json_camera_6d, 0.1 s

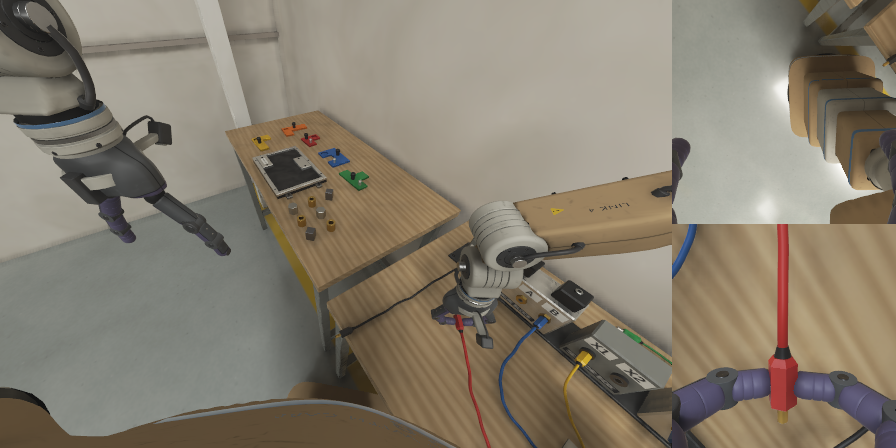R 280 230 518, 17 69 70, -98 2 21, 9, tips 0 -14 129, 0 12 128. L -233 24 319, 0 68 73, 99 11 -10, 126, tips 0 75 146, 0 -74 147. Base. Camera 1456, 0 -68 -73
{"right": {"position": [0.280, 0.230, 0.518], "rotation": [-0.133, 0.721, -0.680, -0.977, 0.020, 0.212], "gripper": 0.009, "thumb": [0.000, -0.014, 0.129], "index": [0.000, 0.012, 0.128]}, "left": {"position": [-0.233, 0.024, 0.319], "rotation": [0.153, -0.722, 0.675, 0.988, 0.112, -0.104], "gripper": 0.126, "thumb": [0.000, 0.075, 0.146], "index": [0.000, -0.074, 0.147]}, "base": [0.000, 0.000, 0.000]}

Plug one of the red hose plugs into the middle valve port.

{"right": {"position": [0.317, 0.221, 0.527], "rotation": [-0.369, 0.683, -0.630, -0.908, -0.120, 0.401], "gripper": 0.000, "thumb": [0.000, 0.005, 0.113], "index": [0.000, -0.012, 0.115]}, "left": {"position": [-0.233, 0.024, 0.319], "rotation": [0.153, -0.722, 0.675, 0.988, 0.112, -0.105], "gripper": 0.126, "thumb": [0.000, 0.075, 0.146], "index": [0.000, -0.074, 0.147]}, "base": [0.000, 0.000, 0.000]}
